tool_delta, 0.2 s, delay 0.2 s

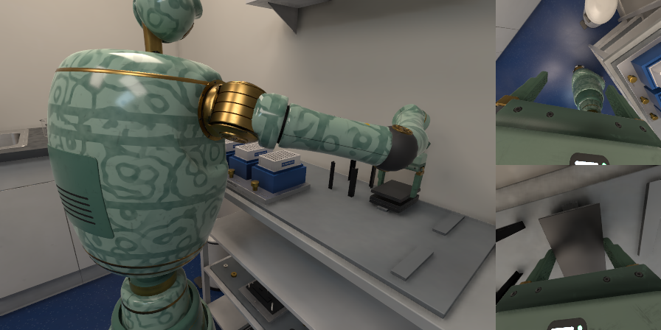R 463 334 754, 0 100 0, 60 0 -80, 89. L -349 181 1099, 0 100 1, 96 0 -26, 110. Base. Camera 400, 0 33 94, 100 -1 0

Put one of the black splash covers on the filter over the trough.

R500496418500500500486 L500500500 B500500500
